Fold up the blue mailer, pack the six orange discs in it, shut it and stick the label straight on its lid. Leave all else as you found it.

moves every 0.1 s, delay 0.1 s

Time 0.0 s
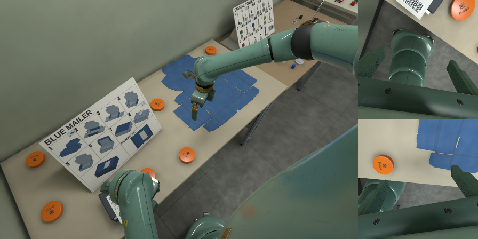C556 R520669375500600500547500588110e580576360 L473664278500600500547500588110e497611209

hold
Le491498497
Le477495493
Le467492491
R500499499 Le464488492
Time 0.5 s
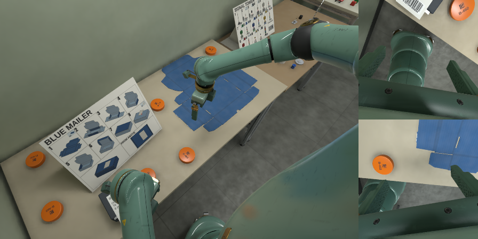C556 R520669375500600500547500588110e580576360 L473664278500600500547501588110e493610208

L500499500e464485495
Le465482497
Le466480499
Le468477501
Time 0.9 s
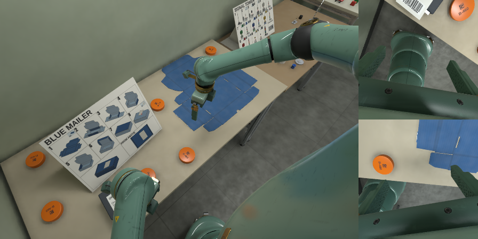C556 R520669375500600500547500588110e580576360 L473664278499600500547501588110e478604205

L500500499e471477503
Le481484503
hold
hold
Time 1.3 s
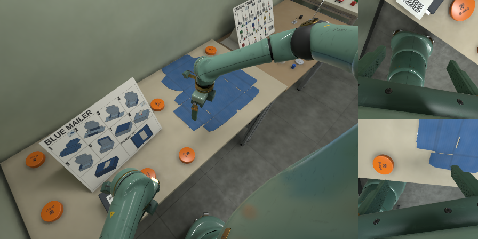C556 R520669375500600500547500588110e580576360 L473664278500600500547500588110e467595207

hold
L500499499
R496495498 L497495500
R486481490 L490482502
R475468483 L483470504
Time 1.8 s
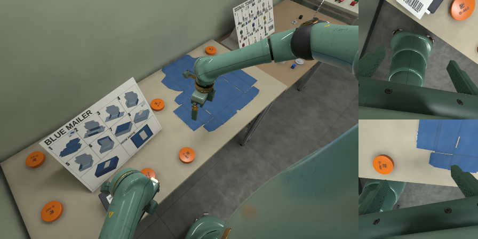C556 R520668375500600500547500588110e580576360 L473663278500600500547500588110e466595206

R471463481 L480465505
R471462481 L478465504
R472463481 L478465505
R472464480 L479465505
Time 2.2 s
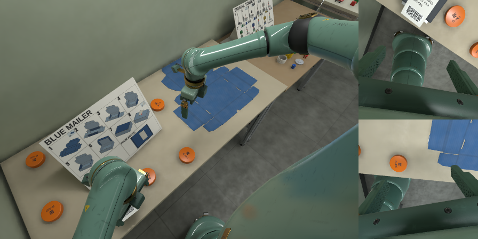C556 R509654368500600500547500588110e576572362 L465650280500600500547500588110e460589207

R471463480 L480466504
R471462480 L480466504
R471463480 L479465504
R471464480 L479464505
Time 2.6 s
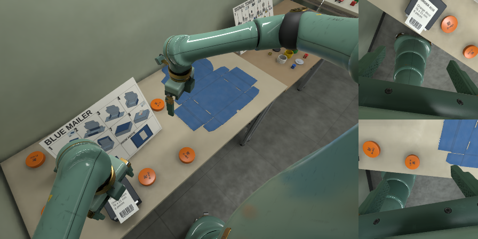C556 R496638359500600500548500588110e568570363 L456635282500600500547500588110e454581209

R472464480 L479464505
R472463479 L480465505
R472462480 L480465504
R471462481 L480465505
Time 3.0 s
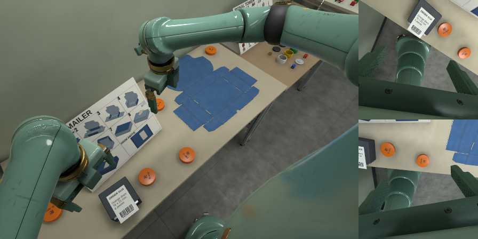C556 R484623351500600500547500588110e556566363 L447620284500600500547500588110e450571211

R471463481 L481465505
R475467483 L484469504
R486481490 L491481502
R496494496
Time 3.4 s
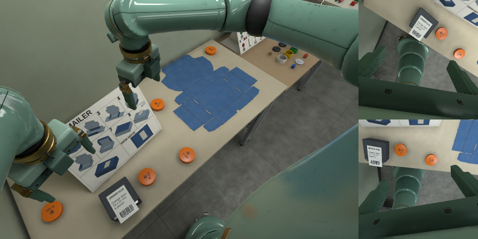C556 R472607343500600500547500588110e542559361 L439606286500600500547500588110e447561214

hold
hold
hold
hold
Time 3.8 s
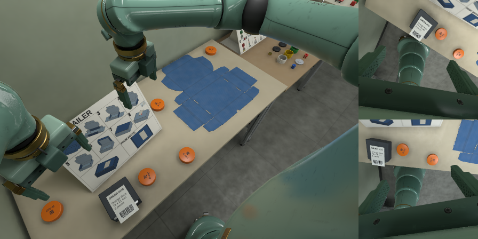C556 R471606342500600500547500588110e541558360 L438604286500600500547500588110e447560214

B500499500
R501499500 B500495498
B501490496
B501485495
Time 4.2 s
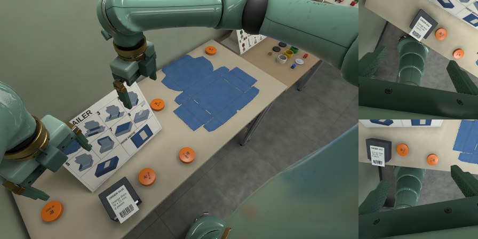C556 R471606343500600500548500588110e542558361 L438605286500600500547500588110e447560215

B501480493
B501476492
B501472490
B501467489
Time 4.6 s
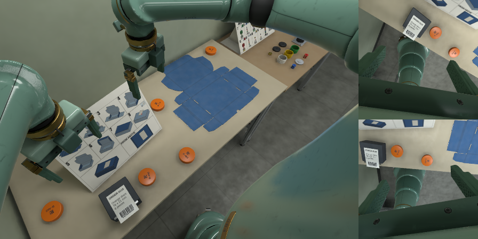C556 R477606352500600500549500587110e548558368 L443605296500600500549500587110e450560224

B502463487
B502460486
B502456485
B502453484
